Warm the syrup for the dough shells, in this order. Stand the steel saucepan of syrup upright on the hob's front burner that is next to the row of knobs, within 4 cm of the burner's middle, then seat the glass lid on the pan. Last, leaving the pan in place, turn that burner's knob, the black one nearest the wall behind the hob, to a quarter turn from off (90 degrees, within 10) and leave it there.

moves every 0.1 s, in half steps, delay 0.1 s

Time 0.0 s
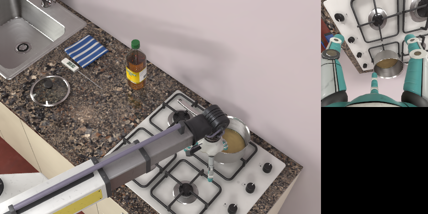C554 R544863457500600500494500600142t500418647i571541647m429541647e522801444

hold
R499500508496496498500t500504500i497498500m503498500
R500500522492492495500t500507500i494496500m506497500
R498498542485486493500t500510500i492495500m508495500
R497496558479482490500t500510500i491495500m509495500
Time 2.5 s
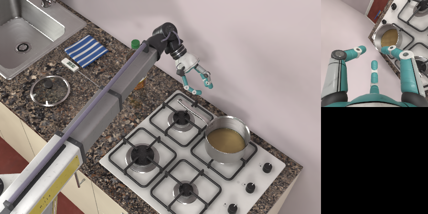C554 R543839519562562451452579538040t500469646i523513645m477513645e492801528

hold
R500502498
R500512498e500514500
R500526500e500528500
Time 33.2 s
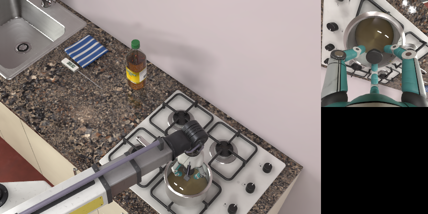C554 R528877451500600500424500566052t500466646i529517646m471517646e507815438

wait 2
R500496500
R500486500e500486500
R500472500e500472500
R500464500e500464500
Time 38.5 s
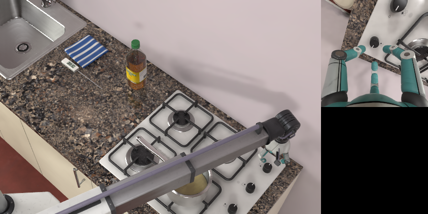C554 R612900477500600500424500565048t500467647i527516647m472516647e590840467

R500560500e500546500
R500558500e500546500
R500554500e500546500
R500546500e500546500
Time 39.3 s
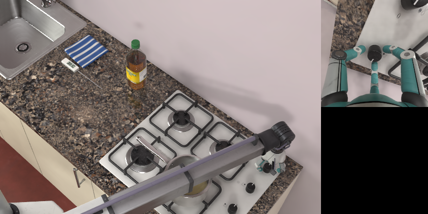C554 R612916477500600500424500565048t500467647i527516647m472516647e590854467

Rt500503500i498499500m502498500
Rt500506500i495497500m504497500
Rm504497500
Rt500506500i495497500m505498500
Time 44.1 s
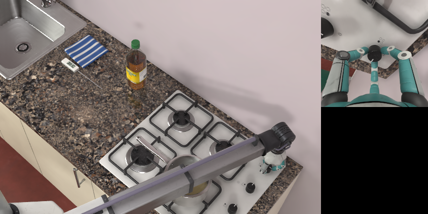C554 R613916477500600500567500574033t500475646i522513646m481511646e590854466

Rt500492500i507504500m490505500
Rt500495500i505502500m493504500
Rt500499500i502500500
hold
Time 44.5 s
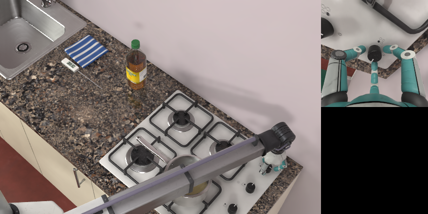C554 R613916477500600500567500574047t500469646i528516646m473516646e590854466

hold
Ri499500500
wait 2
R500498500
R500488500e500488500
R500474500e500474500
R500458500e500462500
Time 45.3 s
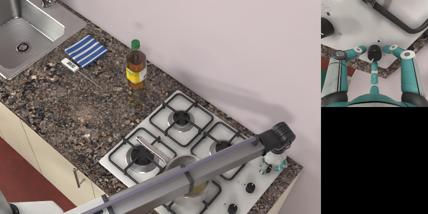C554 R613914477500600500567500574046t500469646i527516646m473516646e590852466

R500446500e500456500
R500440500e500454500
R500442500e500454500
R500442500e500454500
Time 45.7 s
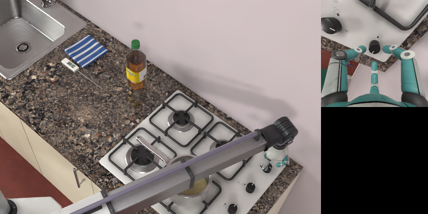C554 R613905477500600500567500574046t500469646i527516646m473516646e590842466

R500442500e500454500
R500440500e498454500
R500442500e498454500
R500442500e498454500
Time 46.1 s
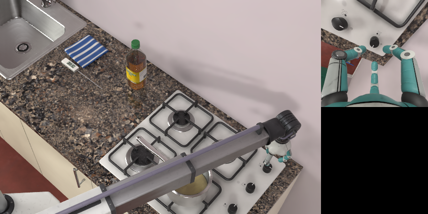C554 R613895477500600500567500574046t500469646i527516646m473516646e590832466

R498448500e498454500
R498460500e498460500
R500478500
hold
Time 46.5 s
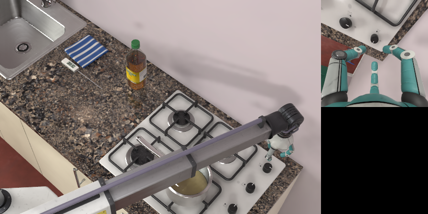C554 R613886477500600500567500574046t500469646i527516646m473516646e590824466

hold
hold
hold
hold
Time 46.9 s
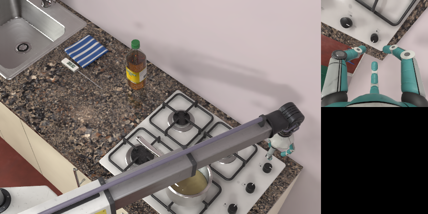C554 R613886477500600500567500574046t500469646i527516646m473516646e590824466

hold
hold
hold
hold
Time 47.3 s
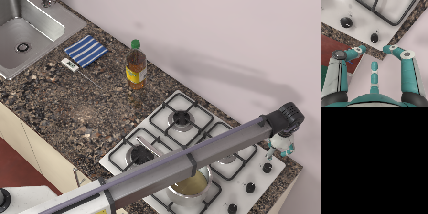C554 R613886477500600500567500574046t500469646i527516646m473516646e590824466

hold
hold
hold
hold
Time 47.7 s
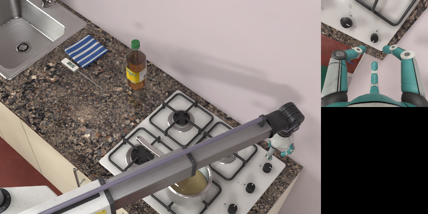C554 R613886477500600500567500574046t500469646i527516646m473516646e590824466

done
